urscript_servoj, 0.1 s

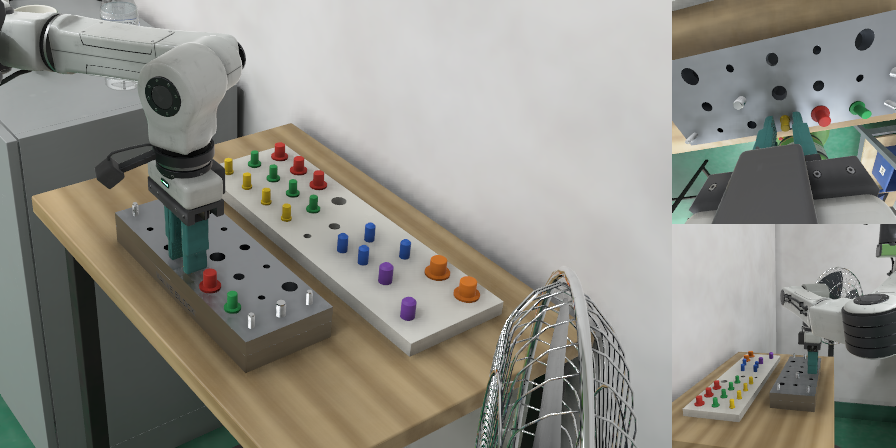R joints -71 76 95 134 -76 -96 -63, 607 21 863, 0 0 -100, 0 -100 0, 25. Torso joints 354. Base. Camera 120 -883 1560, 52 66 -54, 80 -59 5
servoj([-1.2365, 1.3213, 1.6602, 2.3395, -1.3279, -1.6763, -1.1028])
rq_move(186)
set_torso([0.354])
set_base([0.000, 0.000, 0.0000])

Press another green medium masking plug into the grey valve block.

rq_move(177)
set_base([0.000, 0.000, -0.0004])
